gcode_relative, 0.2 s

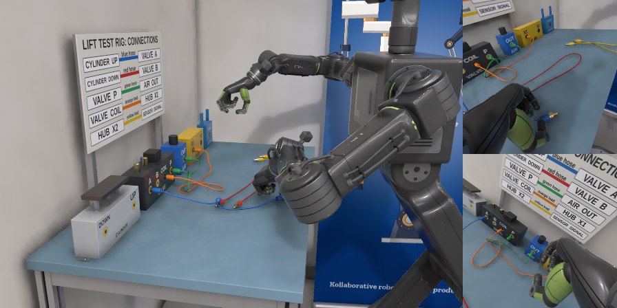R 437 -346 202, 13 21 -97, 99 0 14, 11, tips 18 29 106, 17 66 108, 6 43 74, -10 40 66, -21 39 60. L 303 -86 18, -30 -30 -91, -72 70 0, 10, tips 17 -29 106, 18 -64 108, 6 -43 74, -10 -40 66, -22 -39 60. Base. Camera 427 1065 487, 1 -96 -29, -100 -1 0

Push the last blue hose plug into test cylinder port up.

T2 G91 G1 X-4.4 Y-4.3 Z-14.1 A0.0 B0.1 C0.6 S9.6
